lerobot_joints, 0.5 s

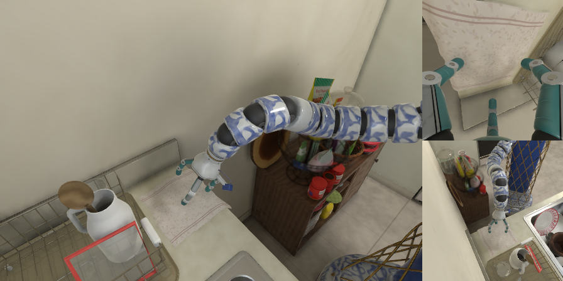R joints -38 11 29 22 43 -30 8, 880 -29 978, 51 9 -86, 78 37 50, 112, tips 0 -64 146, 55 32 147, -55 32 147. Torso joints 668. Camera 733 441 1573, 12 -76 -64, -99 -12 -4
{"j1.pos": -38.2, "j2.pos": 10.6, "j3.pos": 28.8, "j4.pos": 21.6, "j5.pos": 43.1, "j6.pos": -30.4, "j7.pos": 8.2, "grip.pos": 79, "thumb_x.pos": 0.0, "thumb_y.pos": -64.2, "thumb_z.pos": 146.4, "index_x.pos": 54.8, "index_y.pos": 32.1, "index_z.pos": 146.7, "middle_x.pos": -55.2, "middle_y.pos": 32.0, "middle_z.pos": 146.7, "t1.pos": 668.3}

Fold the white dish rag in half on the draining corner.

{"j1.pos": -32.0, "j2.pos": 8.0, "j3.pos": 28.9, "j4.pos": 25.9, "j5.pos": 43.9, "j6.pos": -29.7, "j7.pos": 20.2, "grip.pos": 52, "thumb_x.pos": 0.0, "thumb_y.pos": -50.0, "thumb_z.pos": 146.5, "index_x.pos": 35.5, "index_y.pos": 20.6, "index_z.pos": 146.7, "middle_x.pos": -35.8, "middle_y.pos": 20.4, "middle_z.pos": 146.7, "t1.pos": 668.3}
